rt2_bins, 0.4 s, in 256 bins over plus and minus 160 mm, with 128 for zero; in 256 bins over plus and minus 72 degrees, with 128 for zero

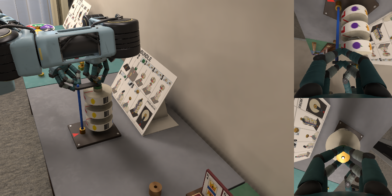R 432 -38 259, 0 0 -100, -96 -28 0, 0, tips 20 -6 128, 19 9 129, -19 11 129, -19 -10 130. L 366 20 229, 21 -79 -58, 97 26 0, 0, tips 19 2 130, 19 -7 131, -19 -5 131, -19 5 131. Base. Camera -70 -842 768, 59 61 -53, 74 -67 5

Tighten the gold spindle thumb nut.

0 128 128 128 128 128 98 255 128 128 128 128 128 128 128 128 128 128 128 128 128 128 128 128 128 128 255 128 128 128 128 128 128 128 128 128 128 128 128 128 128 128
